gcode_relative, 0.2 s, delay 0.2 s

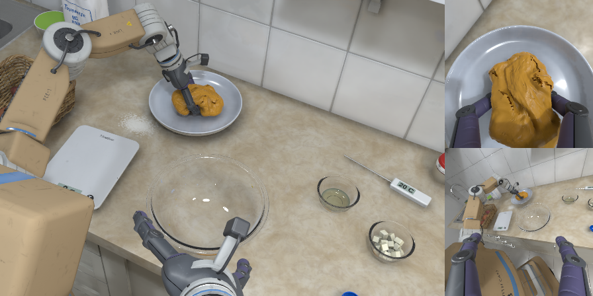R 277 3 383, 15 80 -58, 79 -45 -42, 126, tips 0 -74 146, 0 74 147. L 474 628 22, 41 -9 -91, -20 -98 0, 28, tips 0 25 131, 0 -19 132. Camera 172 -327 946, 25 63 -74, 95 -31 6

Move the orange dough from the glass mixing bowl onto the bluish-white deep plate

T2 G91 G1 X0.5 Y-0.6 Z0.0 A0.0 B0.0 C0.0 S25.1
T2 M100 (thumb) 0.0 2.6 2.8
T2 M100 (index) 0.0 -2.5 2.5
